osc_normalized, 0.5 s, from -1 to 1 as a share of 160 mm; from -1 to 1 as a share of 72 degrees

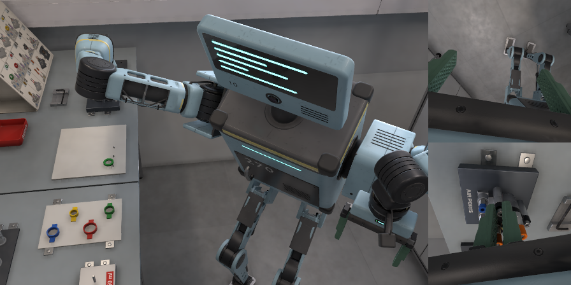R 45 -745 86, -7 -20 -98, 85 -52 4, 9. L 319 292 244, 0 0 -100, 0 -100 0, 110. Base. Camera 909 260 951, -65 -38 -66, -53 85 3

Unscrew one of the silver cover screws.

[-0.015, 0.002, 0.001, 0.030, 0.085, 0.412, 0.57, 0.000, 0.000, 0.000, 0.000, 0.000, 0.000, -1.00, 0.000, 0.000, 0.000]
